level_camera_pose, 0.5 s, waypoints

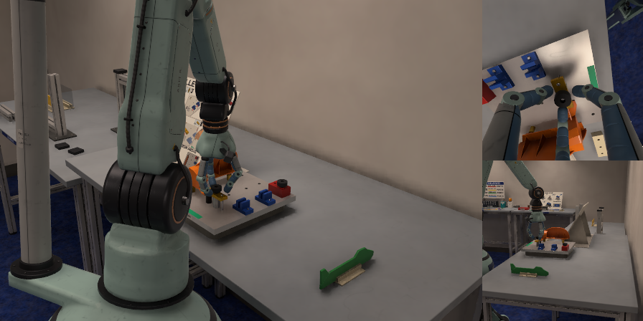R -56 511 1070, 0 100 2, -99 0 14, 35, tips 0 -26 146, 22 13 147, -22 13 146. Base. Camera 612, 0 38 92, 100 -1 0
R486628517500600502401500514035t500500500i500500500m500500500 B500500500

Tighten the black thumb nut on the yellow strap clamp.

R486628517500600502439502421035
